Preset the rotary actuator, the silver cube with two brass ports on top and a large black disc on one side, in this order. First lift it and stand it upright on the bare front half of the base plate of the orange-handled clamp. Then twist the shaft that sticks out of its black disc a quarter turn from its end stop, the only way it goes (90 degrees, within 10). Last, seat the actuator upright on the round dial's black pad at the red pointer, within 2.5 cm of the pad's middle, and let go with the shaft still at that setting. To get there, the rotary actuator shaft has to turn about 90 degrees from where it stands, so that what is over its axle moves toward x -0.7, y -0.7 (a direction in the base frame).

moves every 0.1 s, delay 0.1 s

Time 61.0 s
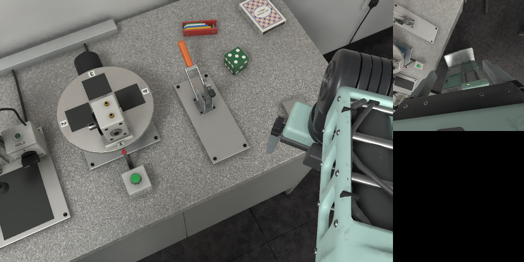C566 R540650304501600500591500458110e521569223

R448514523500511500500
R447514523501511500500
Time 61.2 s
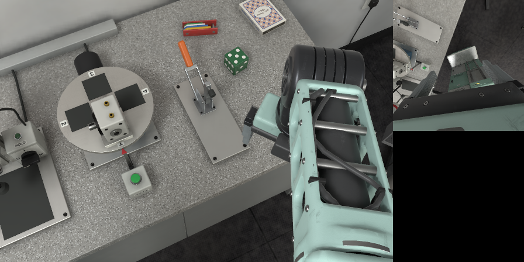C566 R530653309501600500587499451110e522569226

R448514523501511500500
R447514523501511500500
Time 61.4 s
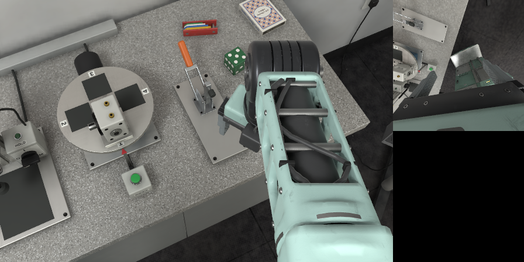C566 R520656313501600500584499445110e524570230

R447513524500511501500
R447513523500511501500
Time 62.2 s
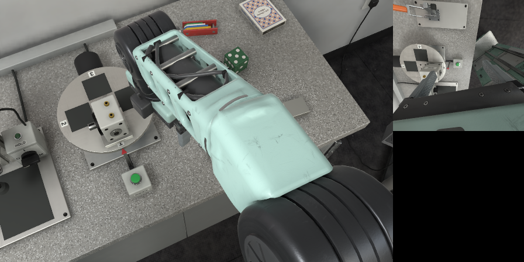C566 R480667332501600500564499423110e524577261

R448515523501511501500
R448517522501511501500
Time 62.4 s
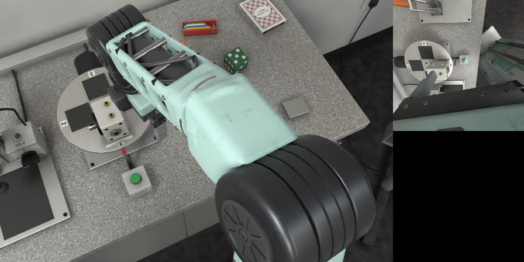C566 R470670337502600499558499419110e520581269

R452521520501510500500e474527534
R456526518500510500500
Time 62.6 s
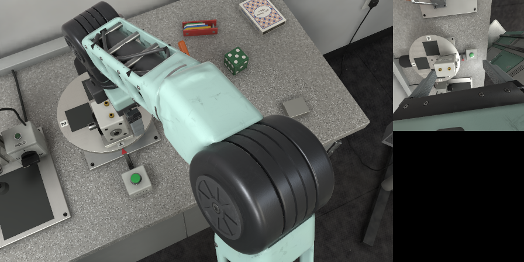C566 R460674341501600500552499414110e515586276

R466527514501509500500
R478523509501506500500
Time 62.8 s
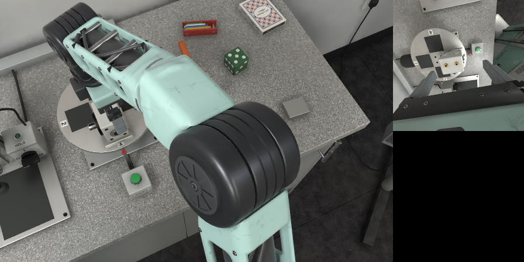C566 R452679345501600499546499411110e509592283

R490514504501503501500
R497507501
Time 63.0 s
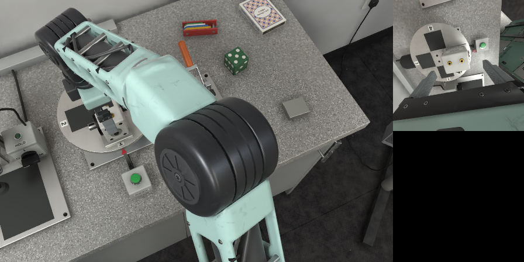C566 R448683347502600500543499410110e505596286

hold
R500499499500500500500
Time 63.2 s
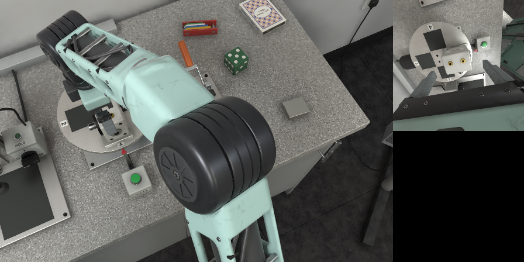C566 R448685347501600500542500409110e505596287

hold
hold
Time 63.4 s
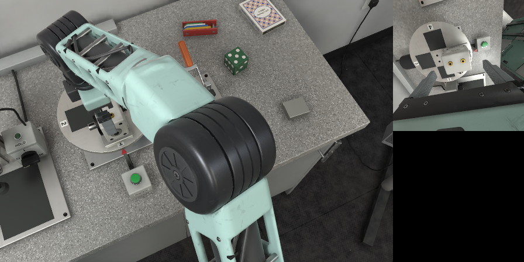C566 R448684347501600500542500409110e505596287

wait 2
R500499498
hold
R499498498
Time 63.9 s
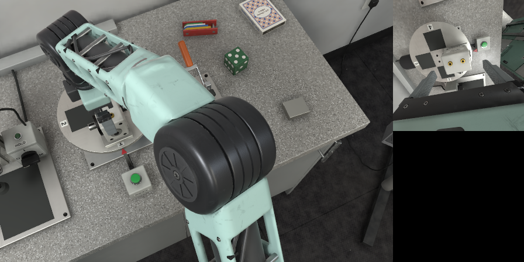C566 R448684347501600500542500409110e505596287

hold
hold
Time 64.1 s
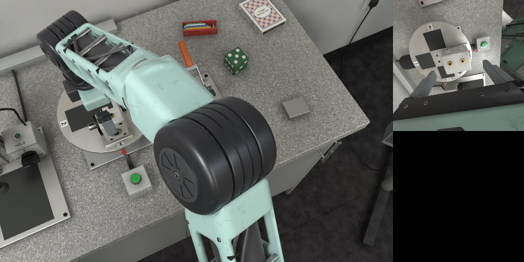C566 R448684347501600500542500409110e505596287

R500500499
R500501499
R500506500
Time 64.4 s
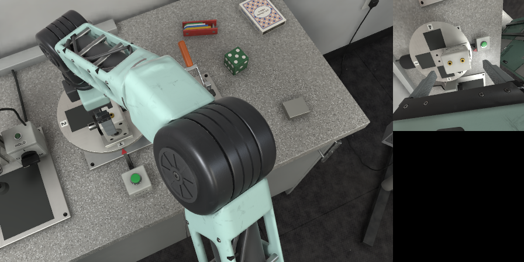C566 R448684347501600500542500409110e505596287

R500513501
R500526501
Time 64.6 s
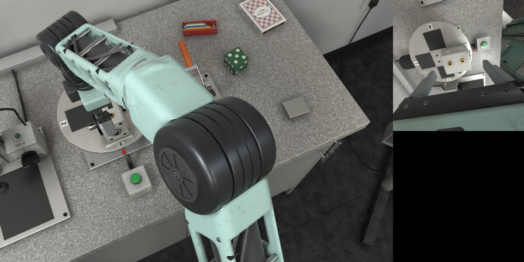C566 R448685347501600500542500409110e505596287

R500533501
R500535501
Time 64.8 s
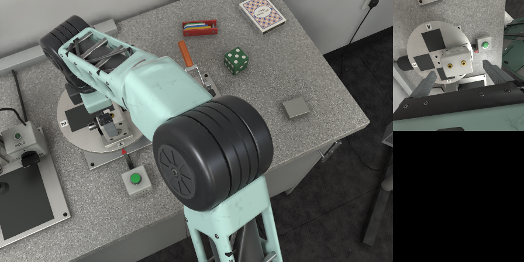C566 R448689347501600500542499409110e504598288

R500529500
R500520499
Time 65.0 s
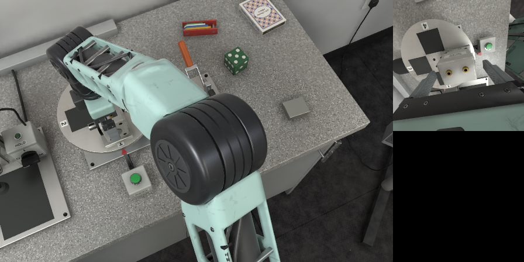C566 R448696348501600500542499409110e503601290

R500510499
hold
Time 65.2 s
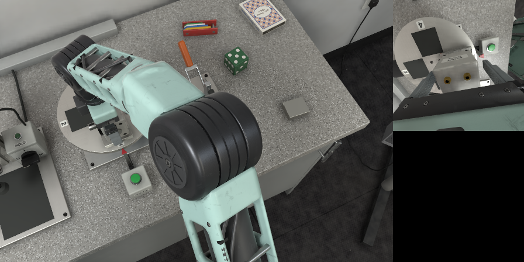C566 R448701348501600500542499409110e502602292

R500501499
R500500499500500500460
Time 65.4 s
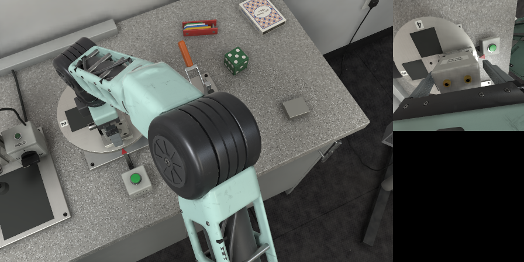C566 R448702348501600500542499409110e502603292

R500500499500500500460
R500499499500500500460
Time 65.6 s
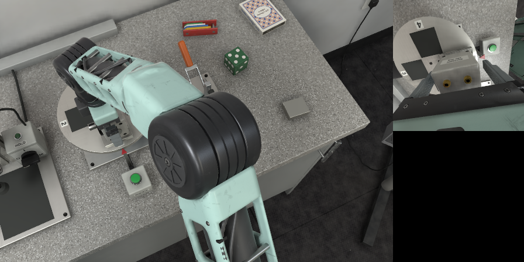C566 R448702348501600500542499409110e502603292

hold
hold
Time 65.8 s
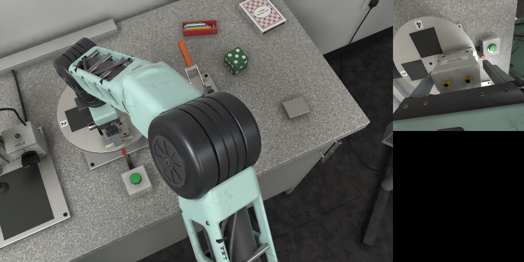C566 R448702348501600500542499409110e502603292

R500499499500500500460
R500499499500500500490
